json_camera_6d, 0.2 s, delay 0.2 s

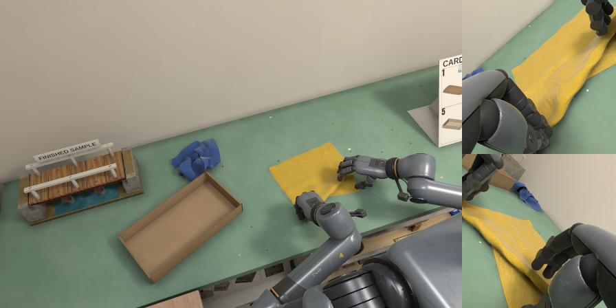R 383 86 1188, -26 47 84, -85 -53 2, 45, tips 16 16 123, 26 77 125, 6 77 125, -15 77 121. L 241 184 1129, 3 56 83, 36 77 -53, 0, tips 15 -40 124, 23 -46 123, 6 -53 125, -13 -48 121. Camera 1027, -7 -63 -77
{"right": {"position": [0.383, 0.086, 1.188], "rotation": [-0.455, 0.710, -0.537, -0.850, -0.526, 0.025], "gripper": 0.045, "thumb": [0.016, 0.016, 0.123], "index": [0.026, 0.077, 0.125], "middle": [0.006, 0.077, 0.125], "ring": [-0.015, 0.077, 0.121]}, "left": {"position": [0.241, 0.184, 1.129], "rotation": [0.934, -0.312, 0.176, 0.357, 0.770, -0.529], "gripper": 0.000, "thumb": [0.015, -0.040, 0.124], "index": [0.023, -0.046, 0.123], "middle": [0.006, -0.053, 0.125], "ring": [-0.013, -0.048, 0.121]}}

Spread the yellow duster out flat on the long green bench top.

{"right": {"position": [0.405, 0.096, 1.179], "rotation": [-0.455, 0.710, -0.537, -0.851, -0.525, 0.026], "gripper": 0.048, "thumb": [0.016, 0.013, 0.124], "index": [0.026, 0.077, 0.125], "middle": [0.006, 0.076, 0.125], "ring": [-0.015, 0.077, 0.121]}, "left": {"position": [0.238, 0.190, 1.127], "rotation": [0.934, -0.312, 0.176, 0.357, 0.769, -0.530], "gripper": 0.000, "thumb": [0.018, -0.058, 0.117], "index": [0.023, -0.039, 0.120], "middle": [0.006, -0.048, 0.122], "ring": [-0.013, -0.048, 0.121]}}
